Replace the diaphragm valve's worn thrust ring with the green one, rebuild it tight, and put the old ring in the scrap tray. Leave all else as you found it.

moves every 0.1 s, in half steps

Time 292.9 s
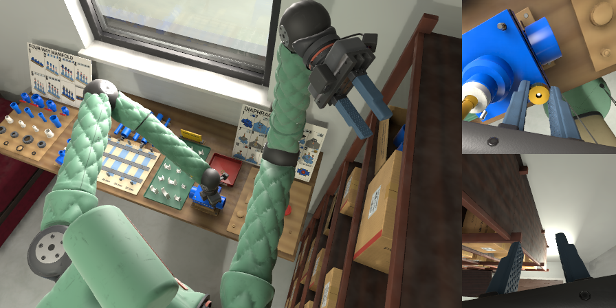C557 R559592326541513410519402495040e542708387 L484839409500600500540500408023e391707445

L498498498500592500500
L498498498502546500500
hold
hold
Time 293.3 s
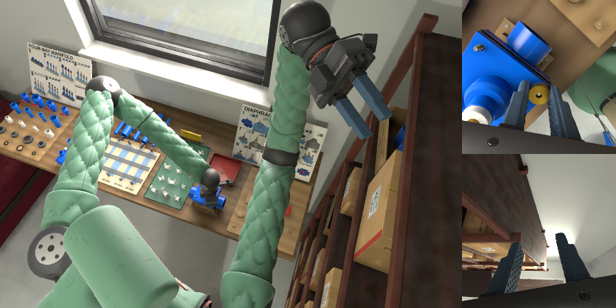C557 R559592326541513410519402495040e542708387 L484839409501600500510500401023e394703445

hold
L500498498500500502514
L500498498500500502508
hold
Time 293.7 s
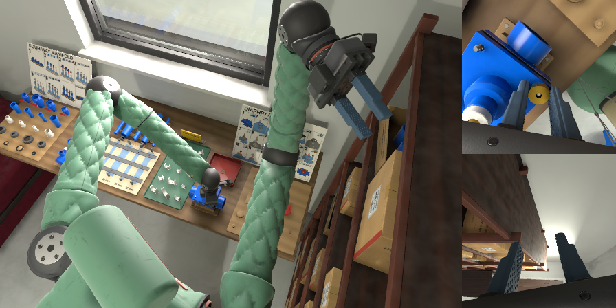C557 R559592326541513410519402495040e542708387 L484839409500600499510499400035e394703445

L499498496502498500500
L501496496
hold
L502496498500474500500
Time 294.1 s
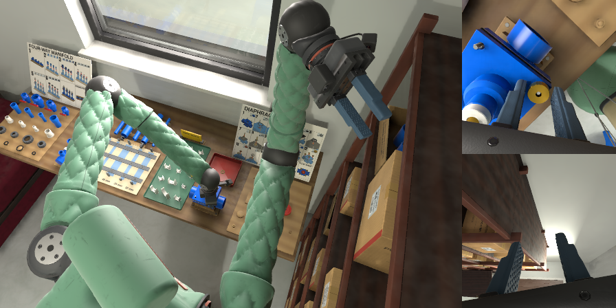C557 R559592326541513410519402495040e542708387 L484839409500600500513500401031e394703445

L502498498500428500500e485526501
L498498498500396500500
L499498496500386500500
L501498496500384500500
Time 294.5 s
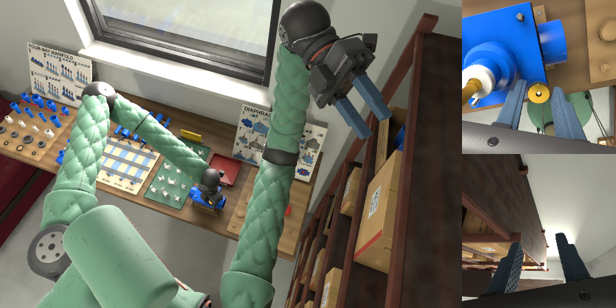C557 R559592326541513410519402495040e542708387 L484839409500600500576500435031e389710445

L500498498500386500500e474546497
L500498498500384500500
L503498496500382500500e476544495
L501500496500384500500
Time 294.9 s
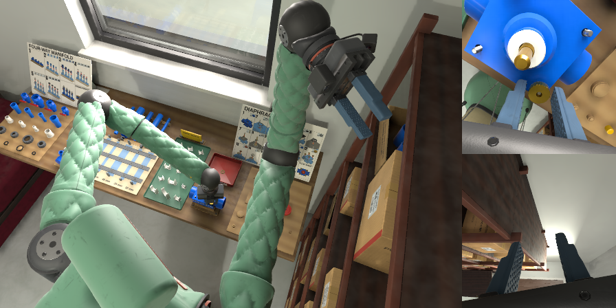C557 R559592326541513410519402495040e542708387 L484839409500600500599500516031e382719444

L500498498502386500500
L498498498502386500500e481544492
L501498496500382500500
L503496496500386498500e479540492
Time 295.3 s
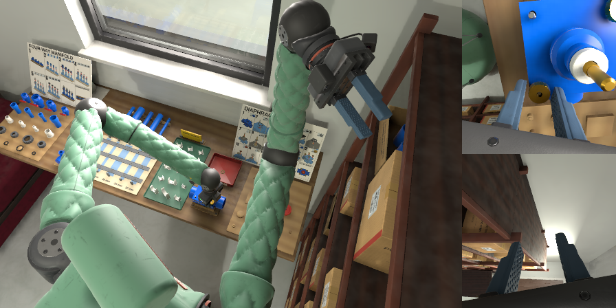C557 R559592326541513410519402495040e542708387 L484839409500600500554500584031e377727442

L500498498500384500500
L500498498500382500500
L501500496500384500500e484544489
L501498496502386500500
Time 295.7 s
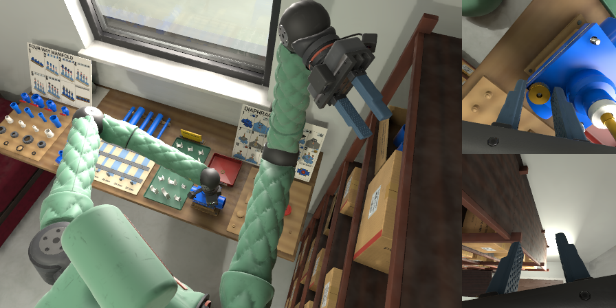C557 R559592326541513410519402495040e542708387 L484839409500600500472500596031e372736440

L500496498502386500500e488542488
L500498498500382500500
L501498496500382500500e486540487
L501498496500384500500
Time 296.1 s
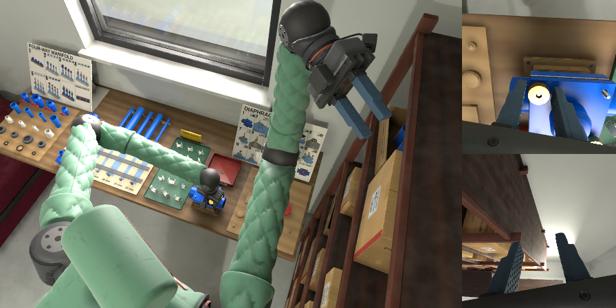C557 R559592326541513410519402495040e542708387 L484839409500600500409500542031e368745437

L502498498502384500500
L500498498502384500500e491542484
L501498496500384500500
L500498498500384500500e491538484
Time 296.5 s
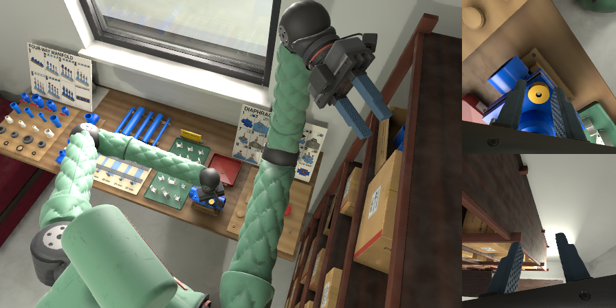C557 R559592326541513410519402495040e542708387 L484839409500600500409500459031e365753434

L501500496500402500484
L502496498502446500500
hold
hold
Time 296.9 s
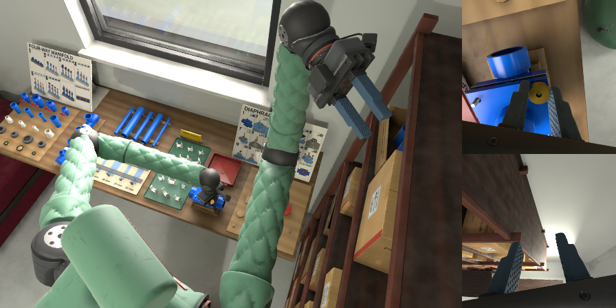C557 R559592326541513410519402495040e542708387 L484839409500600500428500430023e363758432

L501498496
hold
L501498496500518500491
L501498496500562500500
L501498496500598500500e515466517
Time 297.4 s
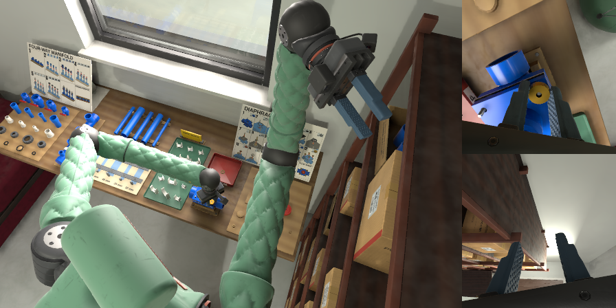C557 R559592326541513410519402495040e542708387 L484839409500600500411500454023e364756432

L501498496500612500500
L501498496500616500500e519460518
L501498496500614500500
L501498496500616500500e521460516
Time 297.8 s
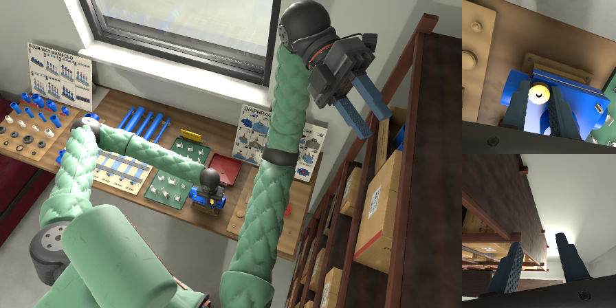C557 R559592326541513410519402495040e542708387 L484839409500600500403500526023e367747436

L501498496500616500500
L501498496500616500500e524462515
L501498496500616500500
L501498496500616500500e526462513
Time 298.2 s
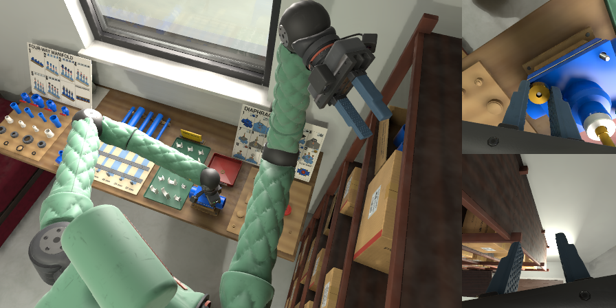C557 R559592326541513410519402495040e542708387 L484839409500600500466500594023e371739439

L501498496500616500500
L501498496500616500500e528462512
L501498496500616500500
L501498496500614500500
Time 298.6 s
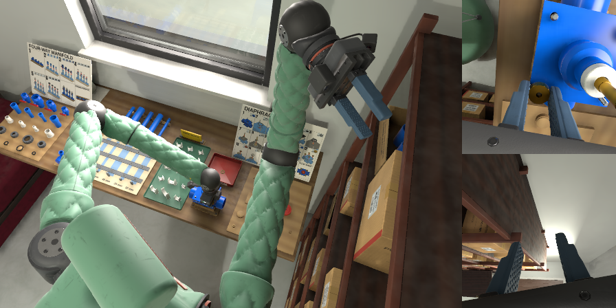C557 R559592326541513410519402495040e542708387 L484839409500600500549500587023e375730442

L501498496500614500500e529462510
L501498496500616500500
L501498496500614500500
L501498496502614500500e531460508
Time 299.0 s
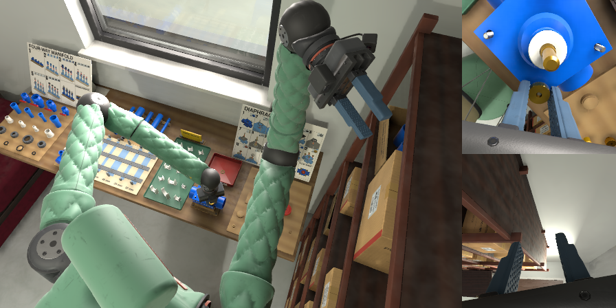C557 R559592326541513410519402495040e542708387 L484839409500600500598500521023e380722444

L500498498502614500500
L500496498500616500500
L500498498500614500500e532464504
L501498496500616500500
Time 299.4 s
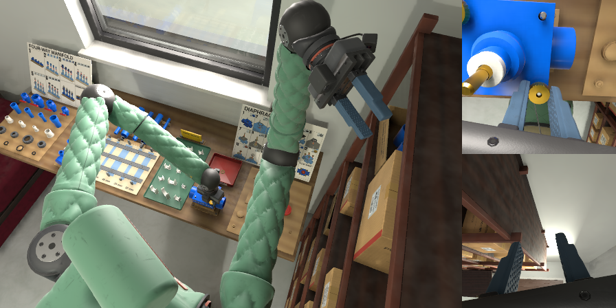C557 R559592326541513410519402495040e542708387 L484839409500600500580500439023e387712445

L501498496500616500500
L501498496500614500500e538464501
L501498496500604500500
L501498496502564500500
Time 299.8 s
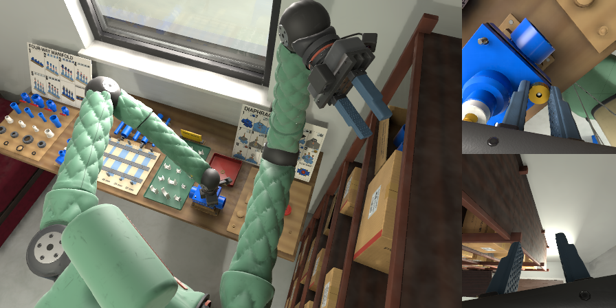C557 R559592326541513410519402495040e542708387 L484839409500600500515500401023e394704445

L501496496502522500500
hold
hold
L501496496500500500514
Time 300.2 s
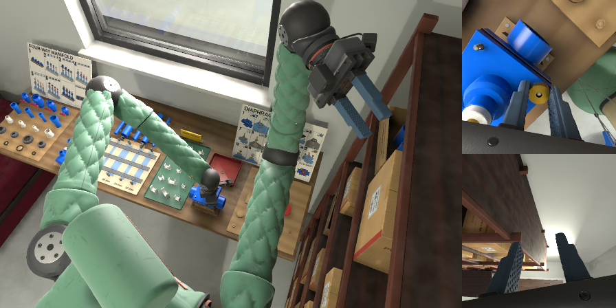C557 R559592327541513410519402495040e542708387 L484839409500600500511500401023e395703445

L501496496500500500508
hold
hold
L500498498502488500500
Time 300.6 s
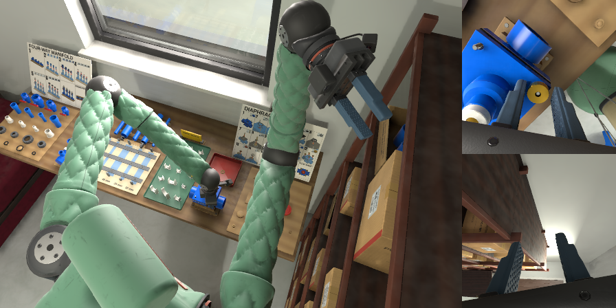C557 R559592326541513410519402495040e542708387 L484839409500600500511500401031e395703445

L500498498500448500500e492520500
L500498498500408500500
L500498498500388500500
L500498498500384500500e472548499
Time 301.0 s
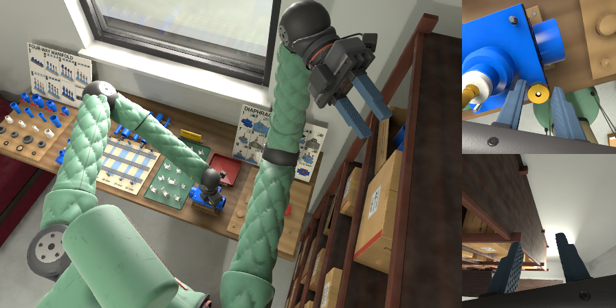C557 R559592327541513410519402495040e542708387 L484839409500600500570500429031e390709445

L500498498500384500500
L501498496500384500500
L501498496500386500500e476544495
L500500498500384500500
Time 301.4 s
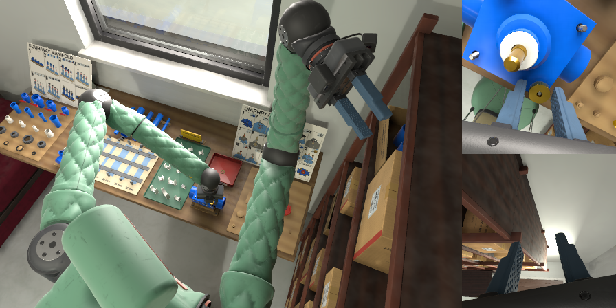C557 R559592326541513410519402495040e542708387 L484839409500600500600500506031e383718444

L502498498500384500500
L499498496500382500500e477550492
L500496498502386500500
L501498496500386500500e479542492
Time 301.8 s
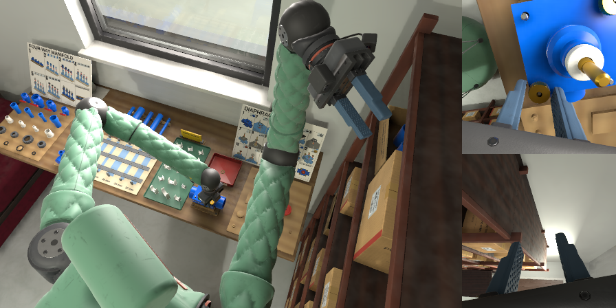C557 R559592326541513410519402495040e542708387 L484839409500600500561500579031e378727443

L500498498500384500500
L500498498502382500500e482544490
L501498496502382500500
L501498496500384500500e484542489
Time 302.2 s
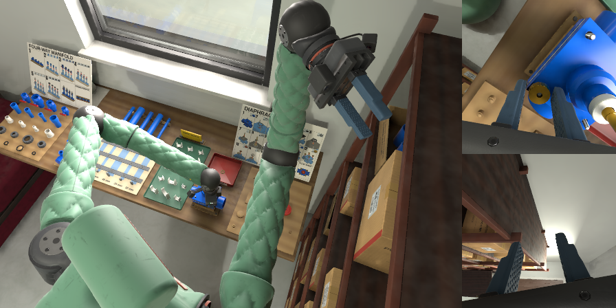C557 R559592326541513410519402495040e542708387 L484839409500600500479500598031e373736440

L500498498500384500500
L500498498502388500500
L501498496502386500500e488540488
L503498496500384500500
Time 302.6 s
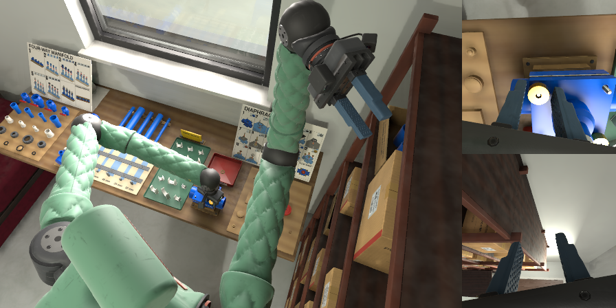C557 R559592326541513410519402495040e542708387 L484839409500600500413500550031e368744438

L502498498500384500500
L501500496502382500500e487544483
L501498496502386500500
L501498496500386500500e491538484
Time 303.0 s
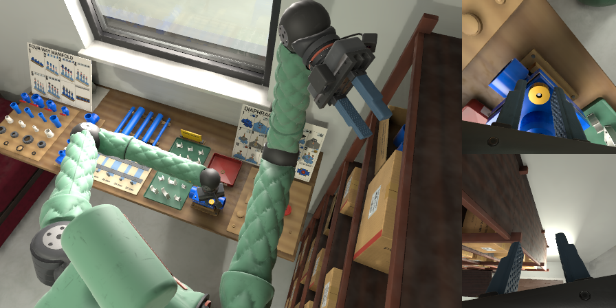C557 R559592326541513410519402495040e542708387 L484839409500600500403500478031e365753434

L500498498500388500483
L500496498502428500500
hold
L501498496500496500500
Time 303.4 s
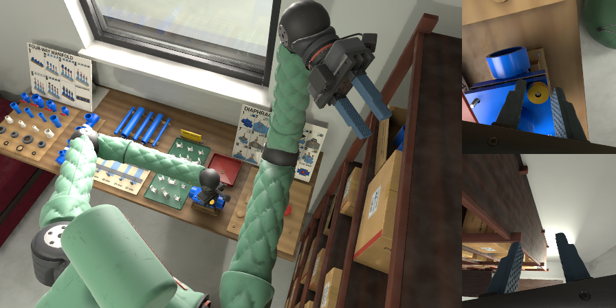C557 R559592326541513410519402495040e542708387 L484839409500600500428500430031e363758431

L502498498500500500500
hold
hold
hold
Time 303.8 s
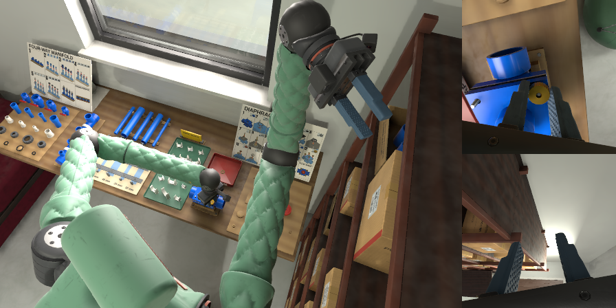C557 R559592326541513410519402495040e542708387 L484839409500600500428500430024e363758431

L501496496500506500500
L501496496500542500500e508484510
L501498496500586500500
L501498496500610500500e517460520
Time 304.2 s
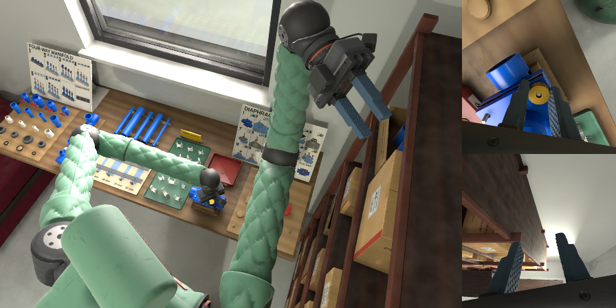C557 R559592326541513410519402495040e542708387 L484840409500600500406500466024e364755433

L501496496500616500500
L500496498500616500500e519460518
L500496498500616500500
L501496496500616500500e521460516
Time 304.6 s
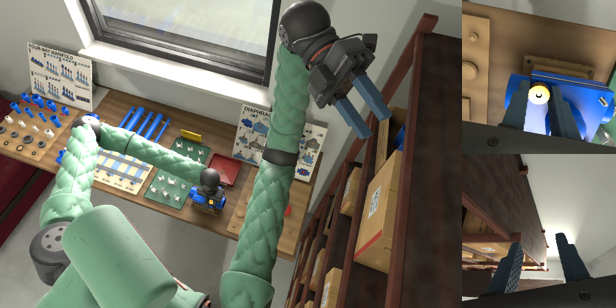C557 R559592326541513410519402495040e542708387 L484840409500600500413500549024e368746437

L501496496502614500500
L501496496500614500500e524460515
L501496496500616500500
L501496496500614500500e524462513
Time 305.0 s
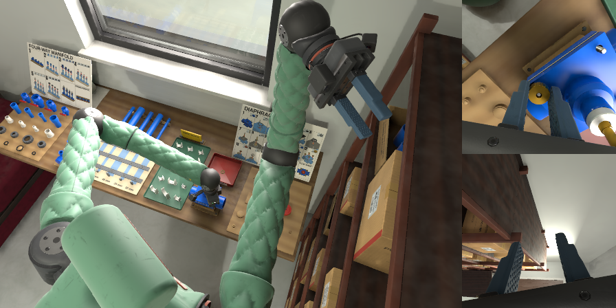C557 R559592326541513410519402495040e542708387 L484840409500600500478500598024e372738440

L501496496500616500500
L501496496500616500500e524462511
L501496496500618500500
L501496496500616500500e529462510
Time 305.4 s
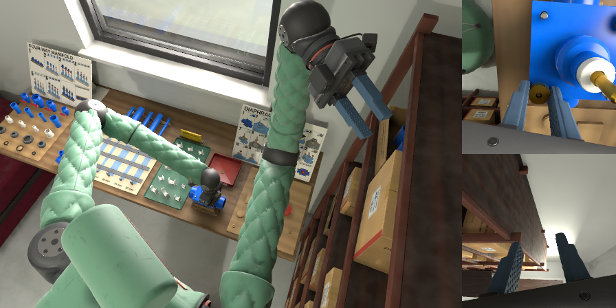C557 R559592326541513410519402495040e542708387 L484840409500600500550500586024e376729442

L501496496500616500500
L501496496500614500500e529464508
L501496496500614500500
L501496496500616500500e535458507
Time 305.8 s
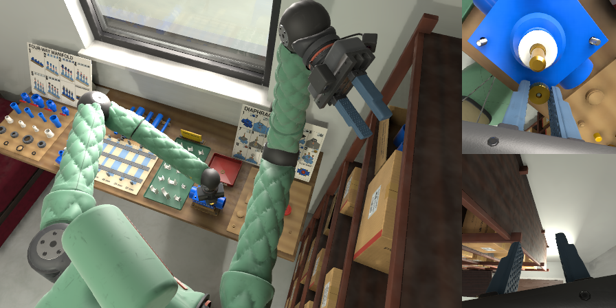C557 R559592326541513410519402495040e542708387 L484840409500600500600500508024e381720444

L501496496500616500500
L501496496500614500500
L500496498500616500500e536464503
L502496498502618500500
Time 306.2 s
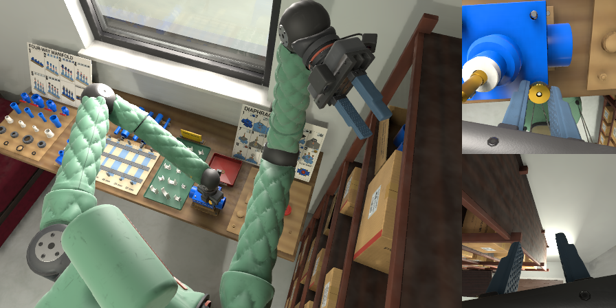C557 R559592326541513410519402495040e542708387 L484840409500600500572500431024e388711445

L502496498502618500500e542458502
L501496496500616500500
L503496496500586500500
L501496496500538500500
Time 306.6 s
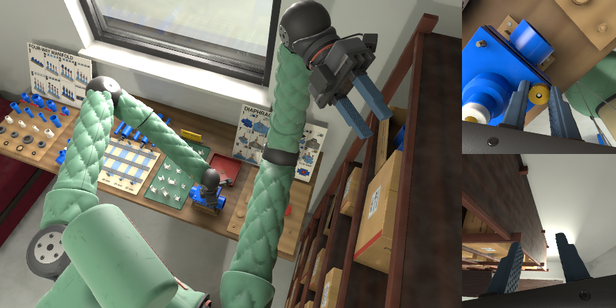C557 R559593326541513410519402495040e542708387 L484840409500600500513500401024e394703445

hold
L501496496500504500500
hold
L501496496500502500514
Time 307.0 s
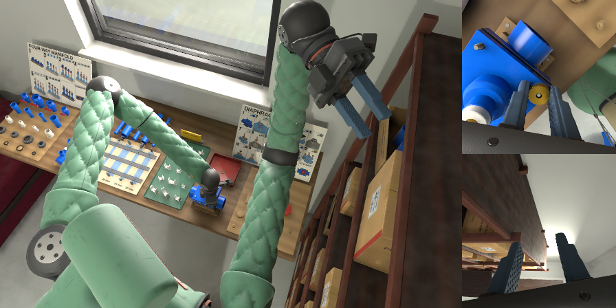C557 R558592326541513410519402495040e542708387 L484840409500600500512500401024e395703445

L501496496500502500507
hold
hold
hold
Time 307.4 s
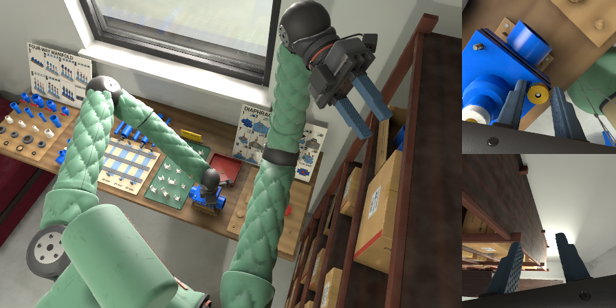C557 R559592326541513410519402495040e542708387 L484840409500600500511500401031e395703445

hold
hold
L501482496e492502500
L501458496e472510499
L505446495502494500500e472506499
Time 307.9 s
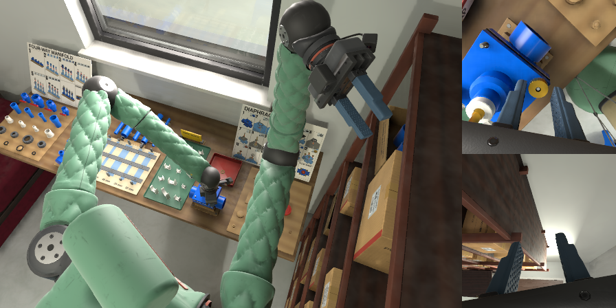C557 R559592327541513410519402495040e542708387 L484834409500600500511500401031e391703445

L512452492500484500500
L533472488500460500500
L556494482500432502507
L576514474500410502500e567554503
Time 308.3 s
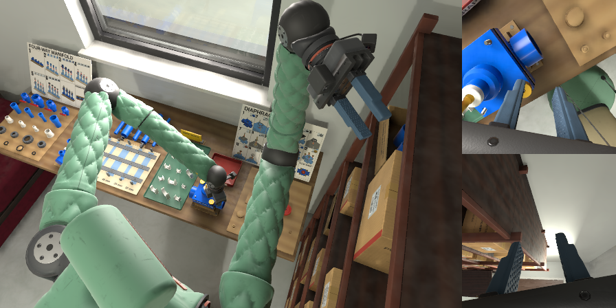C557 R558592326541513410519402495040e542708387 L492830406500600500546500411038e393705445

L583526471500398500500e571562500
L585532472500394498500
L583530471500392498500
L581532471500392500500
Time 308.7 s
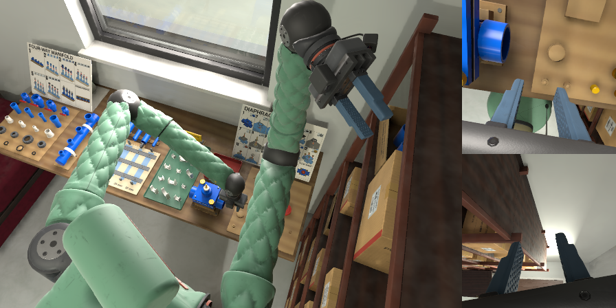C557 R559593327541513410519402495040e542708387 L510837401500600500595500469038e408718444

L581532471502392500500e570572485
L583532471502394498500e571570481
L585532472500392498500e568576476
L583532473500394498500e562574473
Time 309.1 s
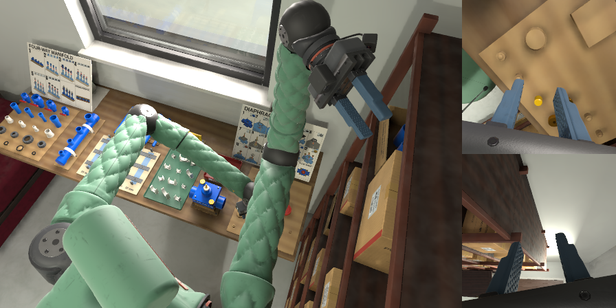C557 R559592326541513410519402495040e542708387 L528844395500600500589501546038e422733440

L581532473502394498500
L579532472502398500500
L574532476500404498500
L554534482500428498500
